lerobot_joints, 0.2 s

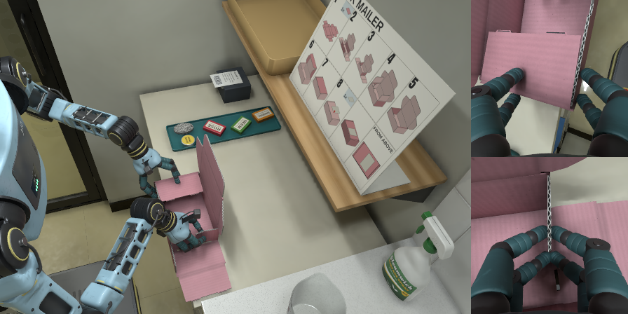R joints 13 21 -50 107 -7 -82 150, 462 -97 832, 55 -9 -83, -13 -99 2, 0, tips 19 -7 129, 19 7 129, -19 7 129, -19 -5 129. L joints 2 36 -34 124 29 -68 52, 409 95 869, 40 -37 -84, -92 -17 -36, 67, tips 19 45 131, 19 -39 131, -19 -47 131, -19 44 131. Torso joints 761. Base. Camera 340 -638 1906, 24 58 -78, 95 -31 6
{"right_j1.pos": 12.9, "right_j2.pos": 20.7, "right_j3.pos": -50.0, "right_j4.pos": 106.6, "right_j5.pos": -6.5, "right_j6.pos": -81.9, "right_j7.pos": 149.5, "right_grip.pos": 0, "right_thumb_x.pos": 19.2, "right_thumb_y.pos": -7.4, "right_thumb_z.pos": 129.1, "right_index_x.pos": 18.6, "right_index_y.pos": 6.9, "right_index_z.pos": 129.3, "right_middle_x.pos": -18.6, "right_middle_y.pos": 6.6, "right_middle_z.pos": 129.3, "right_ring_x.pos": -18.6, "right_ring_y.pos": -4.7, "right_ring_z.pos": 128.9, "left_j1.pos": 1.7, "left_j2.pos": 36.3, "left_j3.pos": -34.4, "left_j4.pos": 123.8, "left_j5.pos": 29.0, "left_j6.pos": -68.0, "left_j7.pos": 52.0, "left_grip.pos": 60, "left_thumb_x.pos": 19.0, "left_thumb_y.pos": 44.6, "left_thumb_z.pos": 131.4, "left_index_x.pos": 18.6, "left_index_y.pos": -38.6, "left_index_z.pos": 131.3, "left_middle_x.pos": -18.6, "left_middle_y.pos": -47.2, "left_middle_z.pos": 131.4, "left_ring_x.pos": -18.6, "left_ring_y.pos": 44.4, "left_ring_z.pos": 131.5, "t1.pos": 761.0, "forward.pos": 0.0, "left.pos": 0.0, "turn_left.pos": 0.0}

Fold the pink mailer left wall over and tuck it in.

{"right_j1.pos": 13.0, "right_j2.pos": 20.7, "right_j3.pos": -50.0, "right_j4.pos": 106.4, "right_j5.pos": -6.5, "right_j6.pos": -81.8, "right_j7.pos": 149.5, "right_grip.pos": 0, "right_thumb_x.pos": 19.2, "right_thumb_y.pos": -0.6, "right_thumb_z.pos": 126.2, "right_index_x.pos": 17.6, "right_index_y.pos": -4.2, "right_index_z.pos": 124.2, "right_middle_x.pos": -18.6, "right_middle_y.pos": -5.0, "right_middle_z.pos": 123.9, "right_ring_x.pos": -18.6, "right_ring_y.pos": 5.1, "right_ring_z.pos": 124.4, "left_j1.pos": 2.0, "left_j2.pos": 36.0, "left_j3.pos": -34.5, "left_j4.pos": 123.2, "left_j5.pos": 28.9, "left_j6.pos": -68.2, "left_j7.pos": 52.1, "left_grip.pos": 63, "left_thumb_x.pos": 19.0, "left_thumb_y.pos": 44.1, "left_thumb_z.pos": 131.5, "left_index_x.pos": 18.6, "left_index_y.pos": -43.1, "left_index_z.pos": 131.3, "left_middle_x.pos": -18.6, "left_middle_y.pos": -46.3, "left_middle_z.pos": 131.1, "left_ring_x.pos": -18.6, "left_ring_y.pos": 41.1, "left_ring_z.pos": 132.0, "t1.pos": 760.8, "forward.pos": 0.0, "left.pos": 0.0, "turn_left.pos": 0.0}
